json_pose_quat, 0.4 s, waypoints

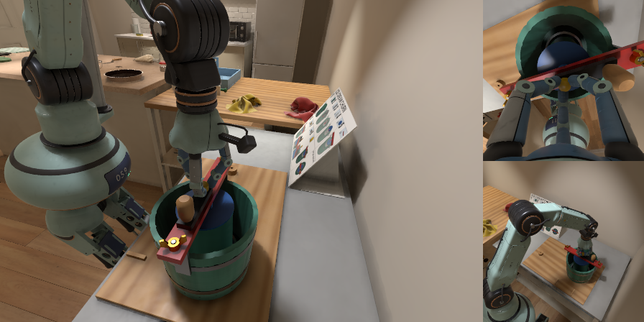R 416 -270 1025, 1 0 -100, -86 -51 0, 13, tips 0 -13 145, 14 9 146, -12 6 145. Base. Camera 496 -586 1295, -3 83 -56, 100 6 4
{"arm": {"position": [0.416, -0.270, 1.025], "rotation": [0.001, -0.868, 0.497, -0.003], "gripper": 0.013, "thumb": [0.000, -0.013, 0.145], "index": [0.014, 0.009, 0.146], "middle": [-0.012, 0.006, 0.145]}, "base": [0.000, 0.000, 0.000]}

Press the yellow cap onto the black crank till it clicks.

{"arm": {"position": [0.416, -0.270, 1.031], "rotation": [0.001, -0.868, 0.497, -0.001], "gripper": 0.000, "thumb": [0.000, 0.000, 0.139], "index": [-0.004, -0.002, 0.136], "middle": [0.004, -0.002, 0.136]}}
